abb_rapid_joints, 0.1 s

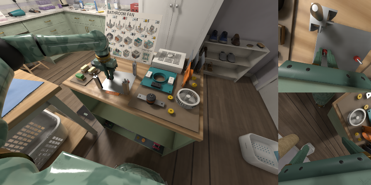R joints 150 68 -108 108 -119 141 -163, 419 -359 1113, 0 0 -100, 50 87 0, 110. L joints 108 49 -103 89 123 -97 69, 562 299 878, 0 0 -100, 0 -100 0, 17. Torso joints 236. Base. Head 14 51. Camera 185 19 1264, 61 16 -78, 25 -97 0
T_ROB_R: MoveAbsJ [149.6,67.5,-107.5,108.2,-119.5,141.0,-162.5], vmax, fine, tool0;
T_ROB_R: g_MoveTo 110.0;
T_ROB_L: MoveAbsJ [108.2,48.8,-103.4,89.1,123.5,-97.2,69.1], vmax, fine, tool0;
T_ROB_L: g_MoveTo 16.8;
Set_torso [236.3];
Set_base [0.0,0.0,0.0];
Set_head [14.3,50.8];

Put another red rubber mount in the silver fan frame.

T_ROB_L: MoveAbsJ [108.3,48.8,-103.4,89.2,123.6,-97.3,69.3], vmax, fine, tool0;
T_ROB_L: g_MoveTo 30.8;
